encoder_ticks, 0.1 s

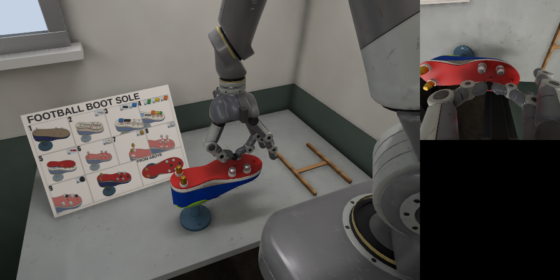R joints -44 22 -37 127 7 52 69, 427 79 194, -14 0 -99, -1 -100 0, 7, tips 0 -17 158, 30 99 175, 0 13 160, -30 95 176. Torso joints 808. Base. Camera -78 331 656, 76 -28 -59, -36 -93 -2
1546,2299,1627,3496,2125,2642,2836,7,0,-17,158,30,99,175,0,13,160,-30,95,176,808,0,0,2048

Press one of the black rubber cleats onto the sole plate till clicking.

1542,2292,1623,3493,2113,2655,2840,0,0,-2,148,30,99,175,0,-11,144,-30,95,176,808,0,0,2048
